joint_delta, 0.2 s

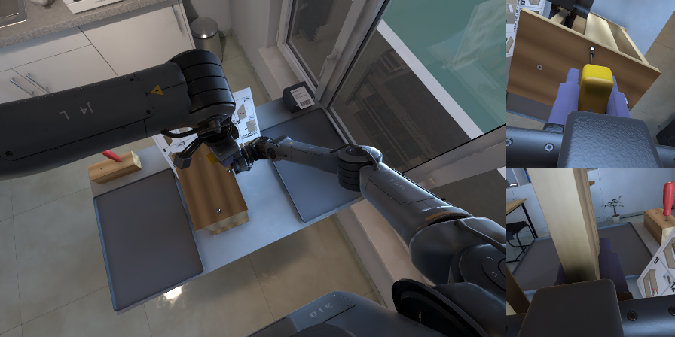R joints 43 19 -85 46 -8 63 37, 505 12 220, 2 100 1, 100 -2 0, 20. L joints 110 3 -109 95 -70 18 105, 435 -37 443, 0 0 -100, -98 -22 0, 26. Torso joints 658. Base. Camera 209 -21 963, 30 -13 -94, -40 -92 0

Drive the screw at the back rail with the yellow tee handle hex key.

R502498496497498501500480 L499500500499499499764474 T501 B500500500
